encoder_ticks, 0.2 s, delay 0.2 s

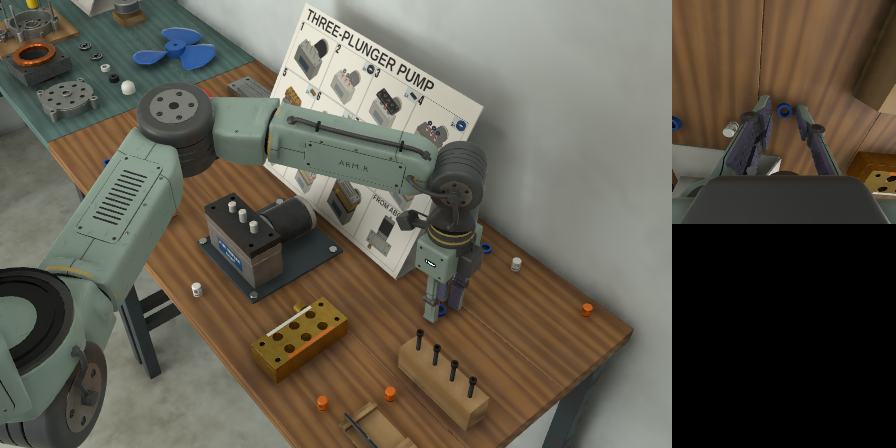R joints -45 101 96 95 -100 -84 28, 764 -22 22, 0 0 -100, -97 -23 0, 32. Torso joints 618. Base. Camera 258 -492 826, 41 60 -69, 82 -57 -1
1537,3196,3135,3129,908,1097,2366,32,618,0,0,2048

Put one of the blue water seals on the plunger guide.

1535,3194,3136,3131,910,1098,2365,11,618,0,0,2048
